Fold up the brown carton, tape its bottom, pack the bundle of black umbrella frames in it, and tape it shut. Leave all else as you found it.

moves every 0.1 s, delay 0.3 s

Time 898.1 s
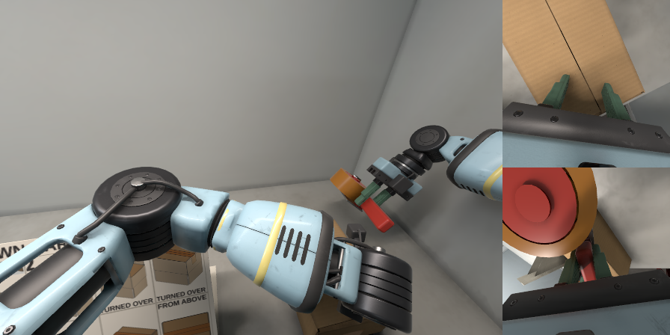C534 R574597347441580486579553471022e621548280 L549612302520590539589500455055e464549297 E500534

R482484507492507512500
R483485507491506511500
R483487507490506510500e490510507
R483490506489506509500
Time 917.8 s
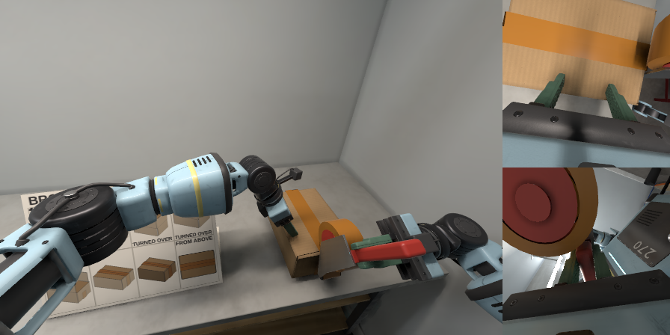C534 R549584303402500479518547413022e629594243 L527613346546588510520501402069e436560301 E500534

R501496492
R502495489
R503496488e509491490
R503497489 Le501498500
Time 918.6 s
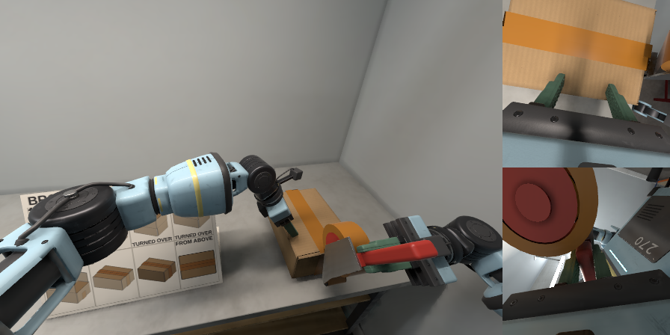C534 R549581299402500481517545412022e633590239 L528613345546588510520500402070e436559301 E500534

R485476508496506488500 L491477493
R484472510497508486500 L487469491500500501500
R487476511496508486500 L484473486499500502500
R492481514496507486500 L482475483499500503500e480481499
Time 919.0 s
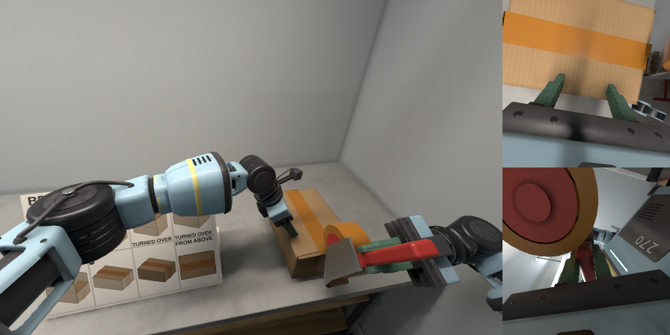C534 R548579299402503483517542411022e633588239 L527612344546588509519500402070e434558301 E500534

R496486516496507486500 L481477481499500503500
R499491517496508486500 L479479479499500503500
R502495518497508486500 L478480478499500504500
R504496518497507486500 L478480477499500504500
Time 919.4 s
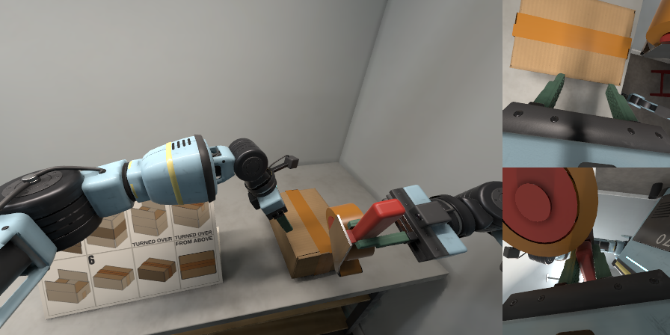C534 R543569305403524492515532407022e636578247 L520599339543590509519500402070e427550301 E500534

R504496519496507486500 L478481476499500503500
R504496519496508486500 L477482476499500503500e478484493
R503495518496508486500 L475481477499501504500
R504495517496507486500 L474482478499501504500
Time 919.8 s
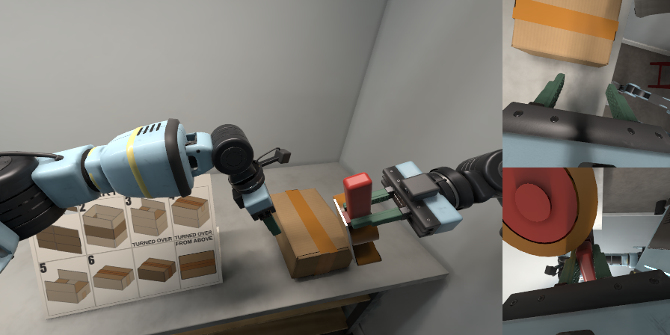C534 R543566312411545501511523403022e635571255 L511590329539592508520501402070e417544299 E500534

R504495517496507486500 L475483480499500503505
R505497518496507485500 L473486482499500503500
R505496518496507485500 L471488483499500503500
R506495517496507486500 L470489482499500503500e477491486
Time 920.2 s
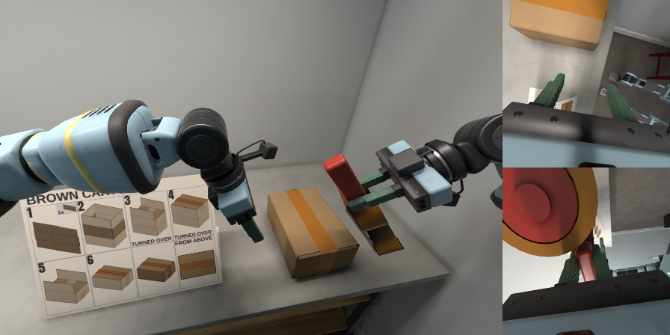C534 R545564320423563507503514401022e631565264 L500581319534594508519501402070e407536295 E500534

R506495516496507485500 L470489482499500503500
R508496515496507485500 L470489482499500504500
R510498516496507485500 L469490483498500504500
R513499516496507485500 L469489483499500503500
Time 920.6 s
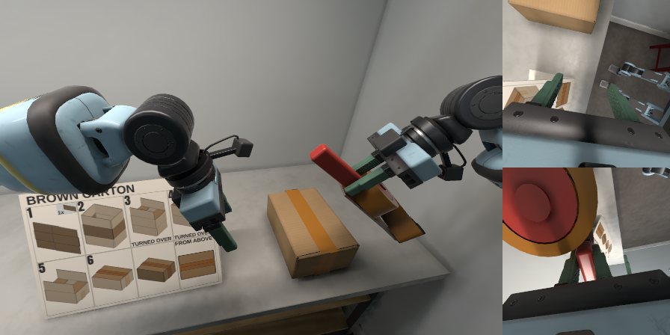C534 R547563328439579509495507400022e625559274 L488575311530595507519501402075e396533289 E500534

R514499515496507485500 L468489482499500503505e477494480
R515499515496507486500e488479511 L468489482499500503500
R516500515496507486500e489475508 L468490482499500503500
R517501514495507485500e488475508 L468491481499500504500
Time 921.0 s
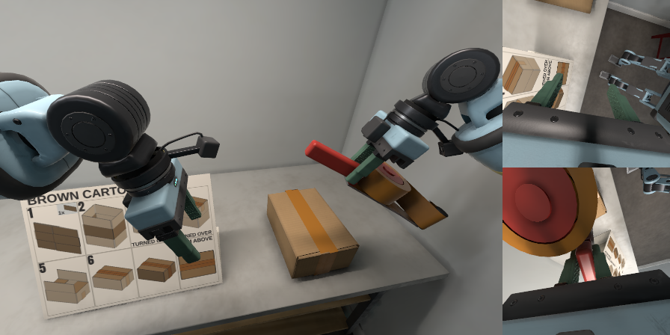C534 R551562335459591509485502401022e618552281 L474571303525597506520501402075e386531282 E500534

R517499513496507485500e487475508 L469490481499500504500
R517501513496507484500e485478508 L469491481499500503500
R515497513496507486500e483476508 L471488483500500503500
R509499508497504491500 L481494489499500502500
